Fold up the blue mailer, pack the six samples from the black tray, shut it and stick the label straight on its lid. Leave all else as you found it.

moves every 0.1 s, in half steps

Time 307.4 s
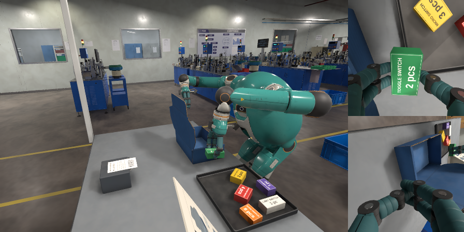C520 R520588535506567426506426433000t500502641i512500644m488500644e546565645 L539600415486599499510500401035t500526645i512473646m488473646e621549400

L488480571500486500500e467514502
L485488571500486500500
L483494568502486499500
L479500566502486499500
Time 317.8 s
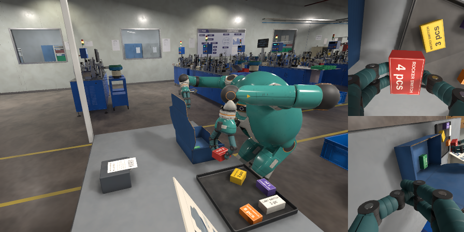C520 R520587535506567426506426433000t500502641i512500644m488500644e546564645 L545599411488599492554500416040t500529645i512471646m488471646e627543401

L474488569500518500500e458534497
L474494569502516499500
L473496570502514499500
L471494569500514500500
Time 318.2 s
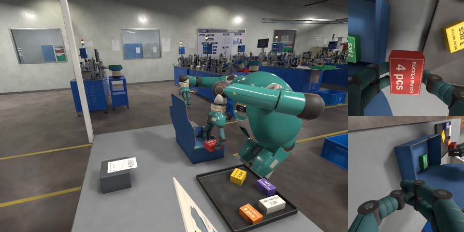C520 R520587535506567426506426433000t500502641i512500644m488500644e546565645 L540598426488599494543500410040t500529645i512471646m488471646e616551400

L470498567500512500500
L469498568500510500500
L467498567500510500500
L467500567501510502500
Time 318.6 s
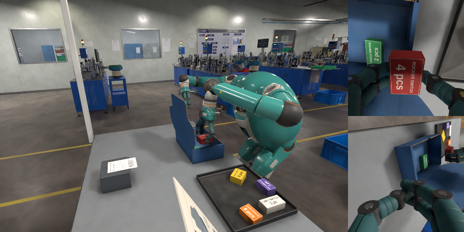C520 R520588535506567426506426433000t500502641i512500644m488500644e546565645 L533597441487599495536500407040t500529645i512471646m488471646e602559404

L469500568501510502500
L469500568500510500500e438512531
L467502569500508500500e441496534
L465502571e440494537
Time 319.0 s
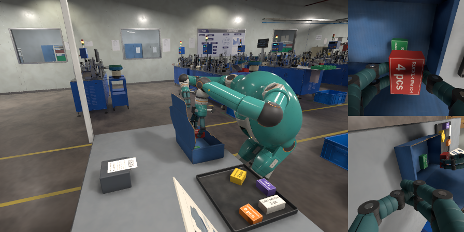C520 R520587535506567426506426433000t500502641i512500644m488500644e546564645 L526598456487599495530500405040t500529645i512471646m488471646e589561410

L465508573500502500500e440500540
L467514572e445494541
L471518562e457496537
L480526547
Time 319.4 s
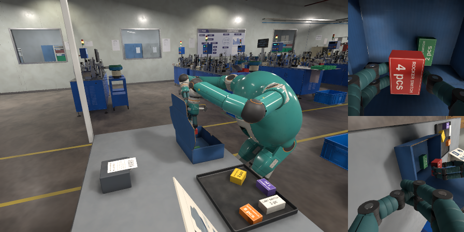C520 R520587535506567426506426433000t500502641i512500644m488500644e546564645 L519601470487599495529499404040t500529645i512471646m488471646e577560419

L490550530
L495568516
L498574507
L501572502
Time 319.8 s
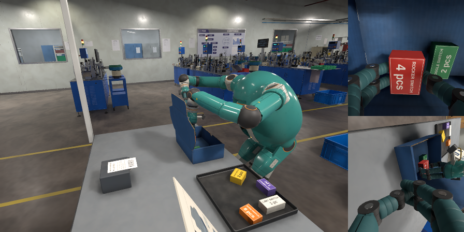C520 R520588535506567426506426433000t500502641i512500644m488500644e546564645 L518615474487599495529499404040t500529645i512471646m488471646e575567421

L503558500
L500540500
L499518498
L500506500
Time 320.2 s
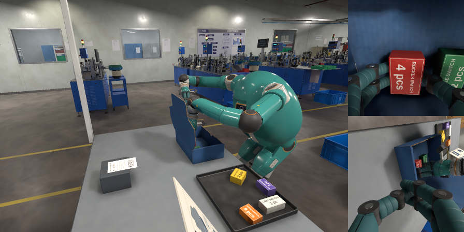C520 R520588535506567426506426433000t500502641i512500644m488500644e546564645 L518622473487599496529500404040t500529645i512471646m488471646e576572421

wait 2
Lt500492498i500507499m500506499
Lt500497500i500502500m500502500
Lt500501500i500499500m500499500
Lt500502500i500498500m500498500
Lt500503500i500497500m500497500
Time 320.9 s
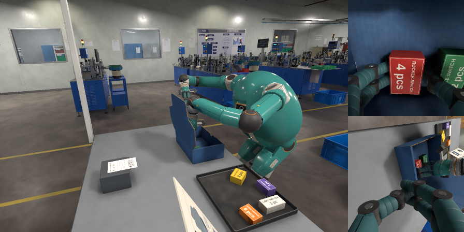C520 R520588535506567426506426433000t500502641i512500644m488500644e546564645 L518622474487599496529500404044t500531646i512469647m488470647e576572421

Lt500504500i500496500m500496500
Lt500505500i500496500m500496500
hold
Li500498500m500498500
hold
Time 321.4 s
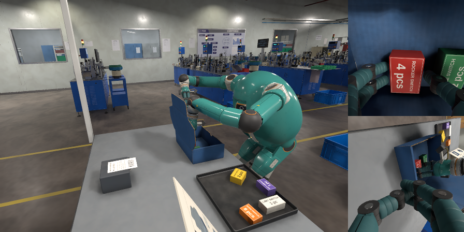C520 R520588535506567426506426433000t500502641i512500644m488500644e546564645 L518622474487599496529500404053t500536646i512465647m488465646e576572421

Lm500499500
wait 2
L500486500
L500466500t500501500
L502442499
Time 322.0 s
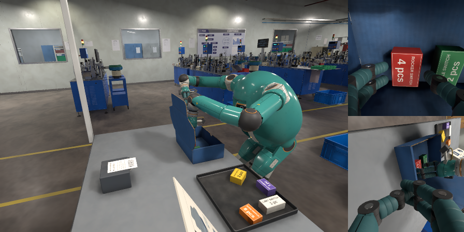C520 R520588535506567426506426433000t500502641i512500644m488500644e546564645 L518617474487599496529500404054t500536646i512465647m488465646e575570421

L503428498
L507430492
L513442480502498499500
L525460459502494499500e530470470
